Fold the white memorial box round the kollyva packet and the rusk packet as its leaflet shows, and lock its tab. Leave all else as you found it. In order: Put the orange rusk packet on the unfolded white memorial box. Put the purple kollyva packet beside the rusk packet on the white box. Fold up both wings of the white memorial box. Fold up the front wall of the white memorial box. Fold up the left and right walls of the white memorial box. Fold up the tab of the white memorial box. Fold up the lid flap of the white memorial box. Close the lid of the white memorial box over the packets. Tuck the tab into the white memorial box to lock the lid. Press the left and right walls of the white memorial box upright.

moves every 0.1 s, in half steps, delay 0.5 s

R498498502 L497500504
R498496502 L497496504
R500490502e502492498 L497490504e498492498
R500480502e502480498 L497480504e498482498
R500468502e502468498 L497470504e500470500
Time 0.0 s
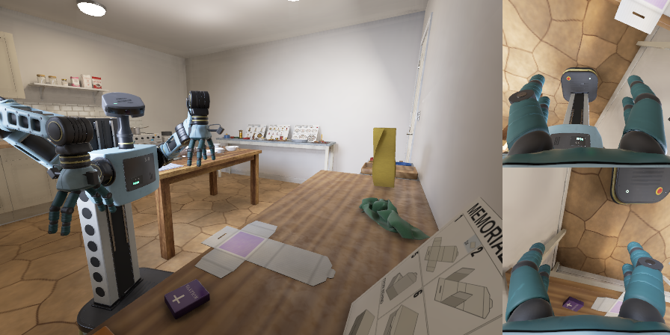C512 R395562385500600500524500597111t519434631i519566631m481566631r481434631e323499413 L454539464500600500476500403112t519566631i519434631m481434631r481566631e423518526

R497456504e502458498 L499458504e500458498
R497446504e500450498 L499446504e497450495
R497434504e500444500 L498436502e490442490
R498428502e502440500 L498430502e484438485
R500432502e502440500 L498432502e490438490
R500434502e502440498 L497434504e493440493
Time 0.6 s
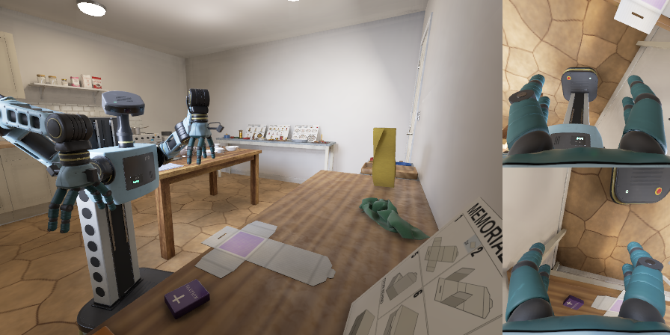C512 R395559385500600500524500597111t519434631i519566631m481566631r481434631e324495413 L454536464500600500476500403112t519566631i519434631m481434631r481566631e423514526

R499438504e502440498 L497438504e497442495
R500438502e502442498 L499438504e497442495
R498438502e502440500 L497438504e497442495
R498440502e502442498 L497442504e500442498
R497440504e502442500 L497440504e498442498
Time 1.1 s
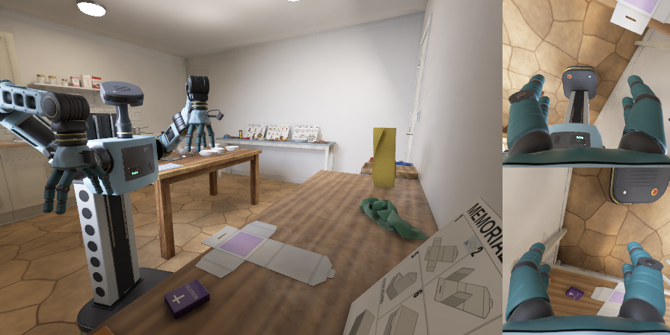C512 R395546385500600500524500597111t519434631i519566631m481566631r481434631e323483413 L454524464500600500476500403112t519566631i519434631m481434631r481566631e422502524

R497442504e502442498 L499442504e500444500
R499440504e502442498 L499440504e498442498
R500442502e502442498 L497442504e500442500
R500440502e502442498 L497440504e498442498
R498442502e502442498 L497442504e500442500
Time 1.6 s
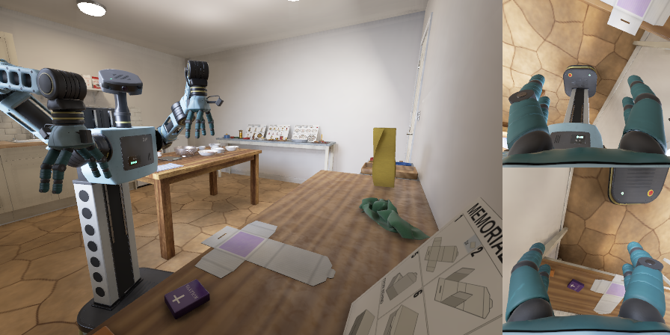C512 R395535385500600500524500597111t519434631i519566631m481566631r481434631e324472413 L454512464500600500476500403112t519566631i519434631m481434631r481566631e421490524

R497440504e500442498 L497442504e500442498
R497440504e500442498 L497442504e500442498
R497438504e502442498 L497440504e498442498
R498440502e502442498 L497442504e500442498
R500438502e502442498 L497440504e498442498
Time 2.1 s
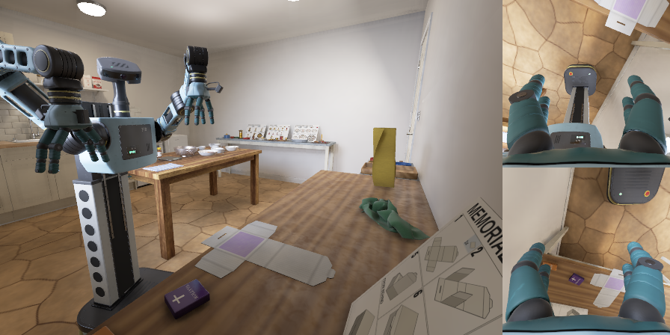C512 R395523385500600500524500597111t519434631i519566631m481566631r481434631e324460413 L454500464500600500476500403112t519566631i519434631m481434631r481566631e421479524

R500438502e502440498 L497440504e498442498
R499438504e502440498 L497438504e497440495
R497438504e502440498 L497440504e498440498
R497438504e502440498 L497440504e498440498
R497442504e502440498 L497442504e504442501
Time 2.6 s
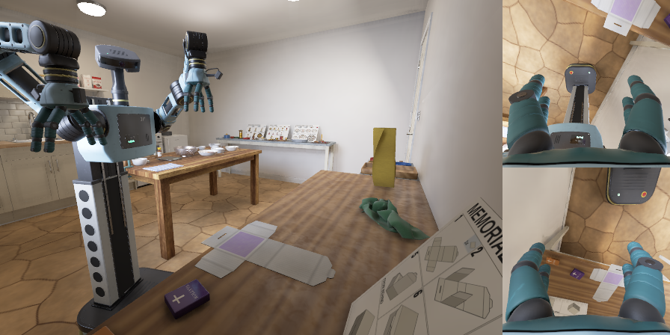C512 R395512385500600500524500597111t519434631i519566631m481566631r481434631e323449413 L454489464500600500476500403112t519566631i519434631m481434631r481566631e422467524

R497448504e503440496 L497448504e511444508
R498458502e503448496 L497458506e512454510
R500470502e503464496 L497470506e509466508
R500482502
hold
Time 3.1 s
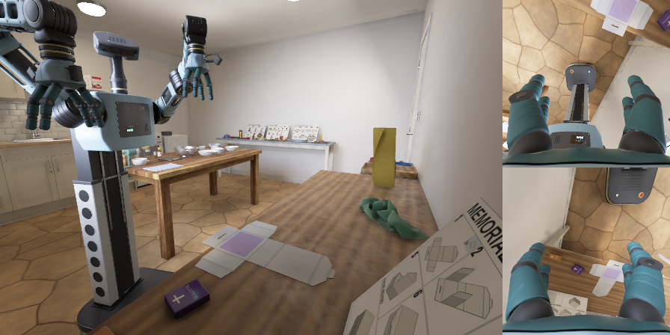C512 R395499385500600500524500597111t519434631i519566631m481566631r481434631e323437413 L454476464500600500476500403112t519566631i519434631m481434631r481566631e422456524

L497496504
hold
R497496504
hold
hold
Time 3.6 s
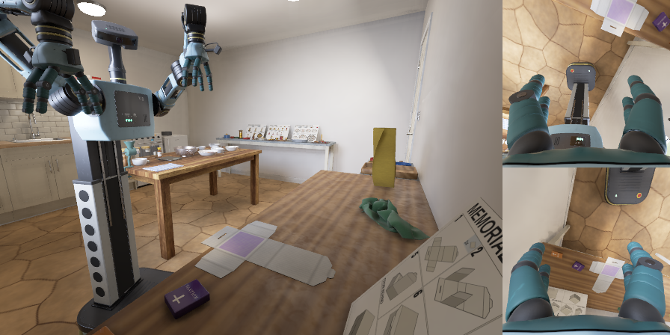C512 R395494385500600500524500597111t519434631i519566631m481566631r481434631e324430413 L454471464500600500476500403112t519566631i519434631m481434631r481566631e424449526

hold
B504500498
B513501495
B523502490
B533502486
B541502483
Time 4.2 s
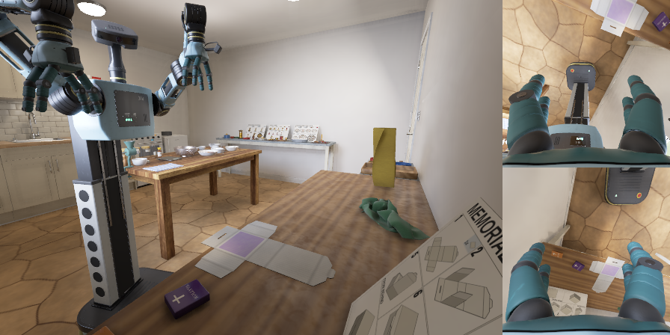C512 R395493385500600500524500597111t519434631i519566631m481566631r481434631e323430413 L454470464500600500476500403112t519566631i519434631m481434631r481566631e423449526

B548503481
B553503478
B557503477
B558503476
B557503476
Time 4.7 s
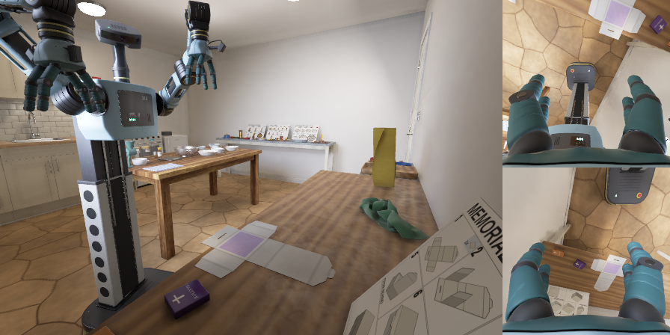C512 R400493382500600500527500596111t519434631i519566631m481566631r481434631e333430411 L462470459500600500473500404112t519566631i519434631m481434631r481566631e436449520

B554503477
B550502479
B544502482
B537502485
B528502489
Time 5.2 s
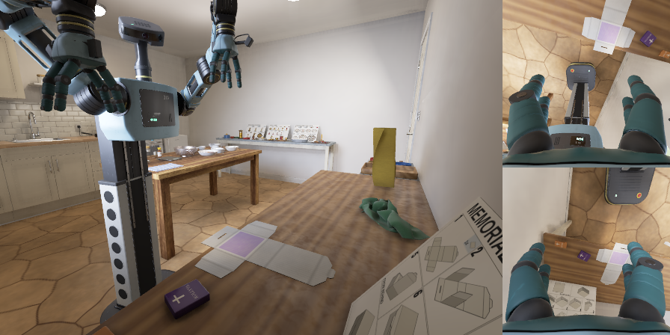C512 R420494371500600500536500593111t519434631i519566631m481566631r481434631e353430407 L489471442500600500465500407112t519566631i519434631m481434631r481566631e465449507

B518501493
hold
hold
hold
L499502506 B500500500
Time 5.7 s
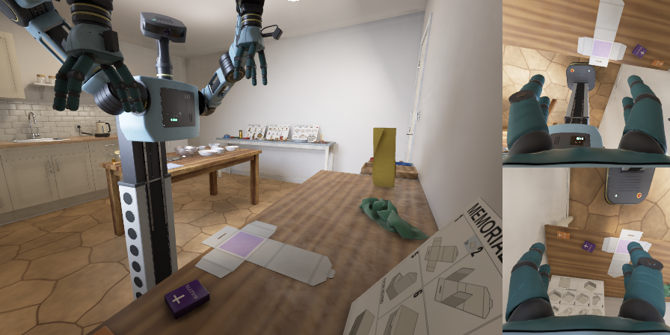C512 R432494362500600500541500591111t519434631i519566631m481566631r481434631e367430403 L504470429500600500459500409112t519566631i519434631m481434631r481566631e486449495

L511510506500496498500
L527522507501490496500
L540536515501480494500
L551554523500472490500
L563574533498464486500e571540547
